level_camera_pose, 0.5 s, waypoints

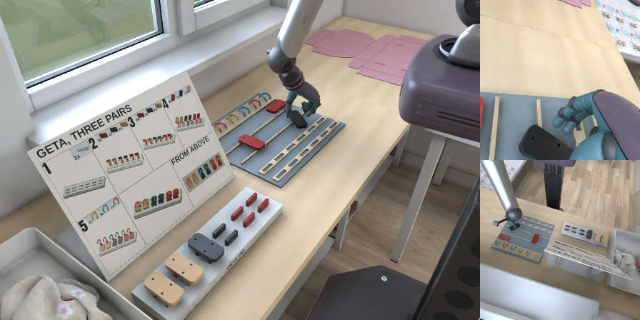R 183 657 1090, -13 99 11, 92 8 38, 52, tips 15 13 124, 24 80 125, 6 80 125, -10 40 66, -22 39 60. Base. Camera 703, 0 61 79, 100 0 0
R546664523487599511592508538052t500500500i500500500m500500500r500500500l500500500 B500500500

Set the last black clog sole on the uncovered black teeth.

R545669523487599510592508538052i500501500
